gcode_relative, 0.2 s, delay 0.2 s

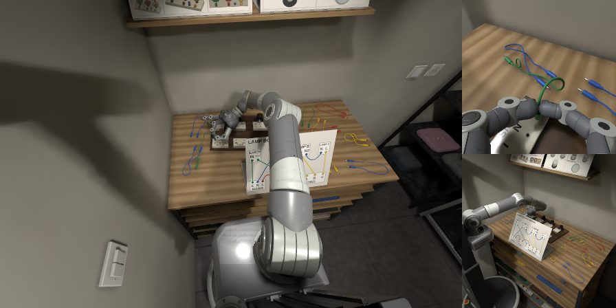R 697 130 84, -29 76 -58, 93 36 0, 0, tips 0 -13 158, 30 125 157, 0 10 161, -30 122 160. Base. Head -9 55. Camera 11 145 876, 56 -9 -82, -16 -99 0

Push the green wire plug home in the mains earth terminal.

G91 G1 X0.3 Y0.0 Z-4.0
M100 (thumb) 0.0 1.2 -0.7
M100 (index) 0.0 -4.8 3.1
M100 (middle) 0.0 -1.2 -0.4
M100 (ring) 0.0 -1.3 0.7
